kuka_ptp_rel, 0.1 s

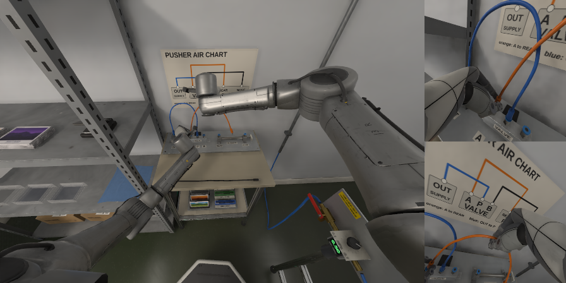R joints 94 26 -93 84 44 -73 108, 794 52 293, 27 4 -96, 94 -23 26, 0, tips 18 45 135, 19 56 136, 7 48 68, -11 47 60. L joints 29 12 -26 79 -26 -55 113, 803 177 95, 66 -35 -66, -56 -81 -14, 0, tips 17 -39 134, 17 -63 135, 7 -48 73, -11 -44 64. Torso joints 817. Base. Head 3 44. Camera 139 5 669, 71 4 -70, 5 -100 0

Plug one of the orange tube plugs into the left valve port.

R: PTP_REL {A1 -0.06, A2 -0.22, A3 -0.03, A4 -0.24, A5 -0.05, A6 0.04, A7 0.02}
L: PTP_REL {A1 -0.13, A2 0.26, A3 0.51, A4 0.34, A5 1.98, A6 0.55, A7 0.24}
L: GRIP(0.0)
L: SET_ring({ring_x 0.0, ring_y -0.1, ring_z -0.9})
